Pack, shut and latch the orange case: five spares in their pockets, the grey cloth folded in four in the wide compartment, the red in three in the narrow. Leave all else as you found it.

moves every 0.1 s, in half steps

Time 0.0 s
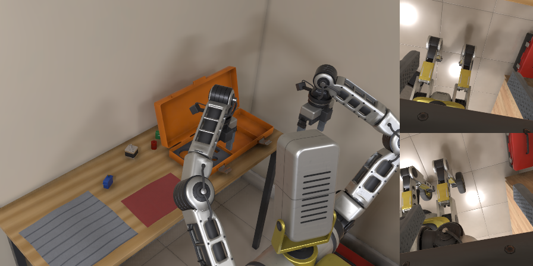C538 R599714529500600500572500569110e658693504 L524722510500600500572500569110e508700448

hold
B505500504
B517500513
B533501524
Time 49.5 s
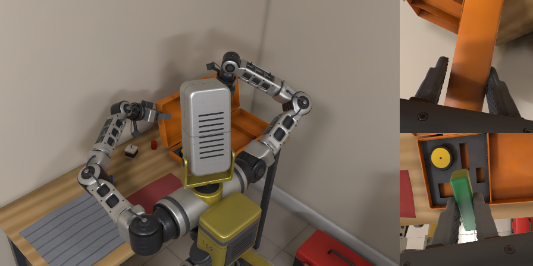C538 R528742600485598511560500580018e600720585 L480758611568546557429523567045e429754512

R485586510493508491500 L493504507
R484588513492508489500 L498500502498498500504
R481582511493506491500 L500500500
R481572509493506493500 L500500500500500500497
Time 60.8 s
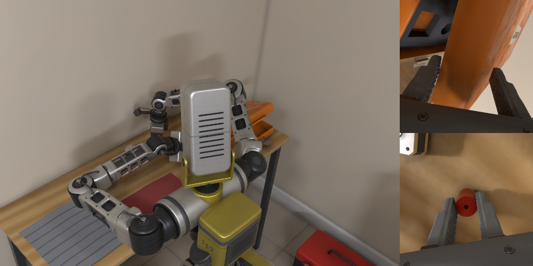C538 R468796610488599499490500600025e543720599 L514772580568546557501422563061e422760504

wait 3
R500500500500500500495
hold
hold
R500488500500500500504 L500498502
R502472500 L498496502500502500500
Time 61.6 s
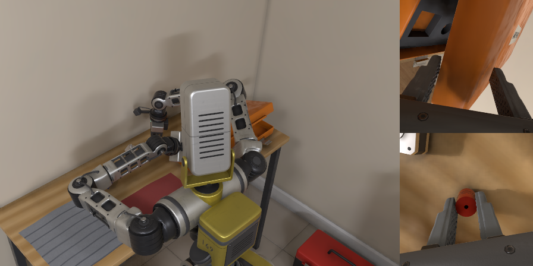C538 R468795610488599499490500600024e543720599 L514772580568547557501422563062e422760504

R502458502
R505450503
R505444503
R507440503e511486494
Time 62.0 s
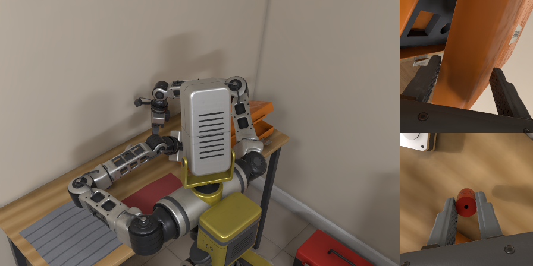C538 R469783611488599499490500600024e546716597 L514771581569546556501422563061e422760504

R511438504
R517434506
R526426510500502502500
R534420513501504504500
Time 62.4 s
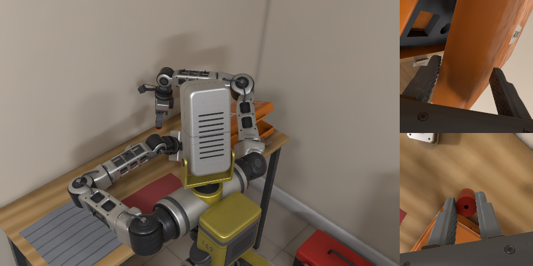C538 R473769612487599499491500600024e550712596 L514771581569546556501422563061e422760504

R543416516499504504500 L496494503495496497500
R547414517498504502500 L493488507491494493500
R551416517500506502500 L488480512486490490500
R551422515501506504500 L484474517482488485503
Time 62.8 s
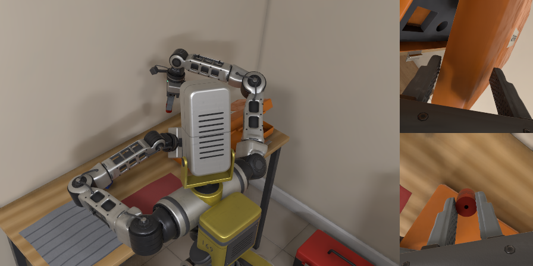C538 R485749616484599500495499600024e559708593 L512768582568547556493428569061e422759504

R552430512499506504500 L481472519479486483500
R552438508499506504500 L479472521477484481493
R553444502501506506500 L477472524477482481500
R557450500501508506500 L476474526477482479493
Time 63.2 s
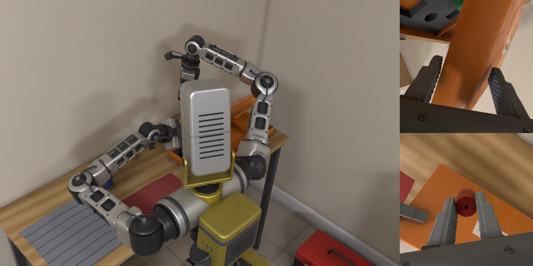C538 R496735617479598501500499600024e569706591 L507762587568547556476442578057e422757505

R562452495499510506500 L475478524477484479500
R565456490499510506500 L474480526477484481500
R568460484501510506500 L472482527479484483500
R566466480501512506500 L472482527479484483497
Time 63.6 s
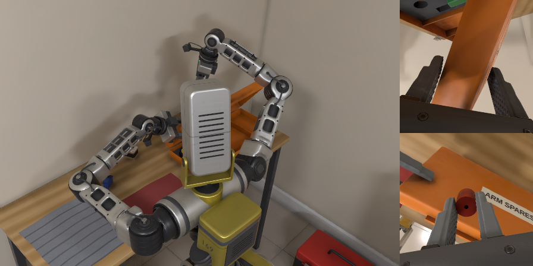C538 R511726614474597503508499600024e581707588 L501758592568547556459461582054e423756506

R557474477499512504500 L472486527479484483500
R549484474498510502500 L472488528479486483500
R540496472500510500500e534522497 L470490529479486483500
R534506471500510498500 L470494529479486483496
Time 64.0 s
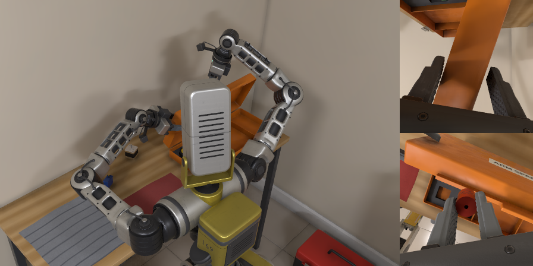C538 R521723608473596505516499599024e591711585 L494755598568547556446480582050e424754508

R532514469500510498500 L470496529479486483500
R530518469500510498500 L472498527479486483500
R528522472498510498500 L470500527482486485500
R526524474497508496500 L468504529482486485497
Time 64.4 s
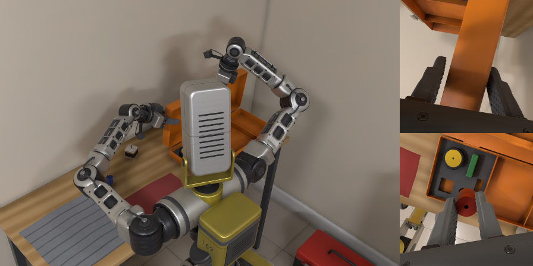C538 R527728602475597506524500597024e597716585 L488755604568547556437500578047e426754510

R521528477499508496500 L470506529482486485507
R517532479499508496500 L472508528482486485500
R512538484497506496500 L473508524482486485500
R508546489497506496500 L475508522484488486500
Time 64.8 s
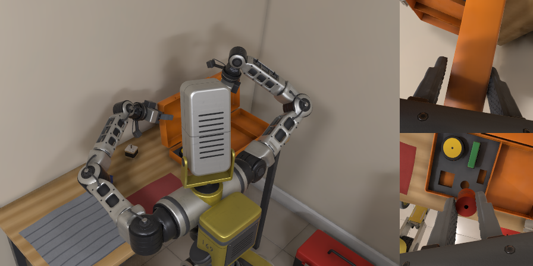C538 R530736598478597507529500596024e601722585 L482757610568547556430519569047e429753512

R504560487497506494500 L480508517488492490500
R502570488497506494500 L486506512493494493503
R502576488499504494500
R502580488499504494500 L496502503498498500496
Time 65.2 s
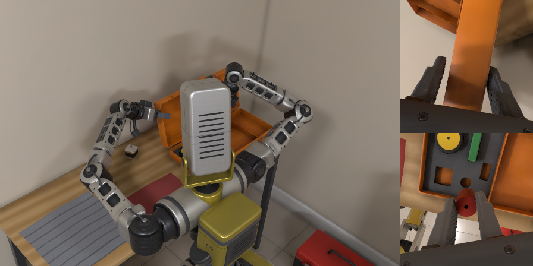C538 R531751595482598507533499595024e604730586 L479758612568547556429525566049e431753513

R500576490497504494500
R501570494497502494500
R501566494497502496500
R501562494499502496500
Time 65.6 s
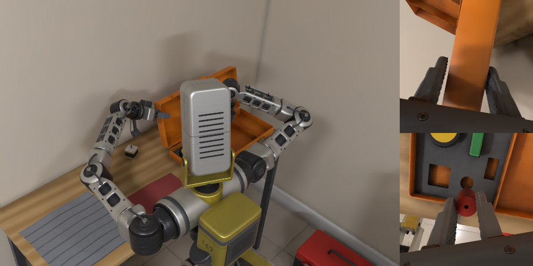C538 R531765594486599505534500594024e605739587 L479758612568547556429525566046e431753513

R501560496
R501560496500502498500
R502556498498502498500
R500548498
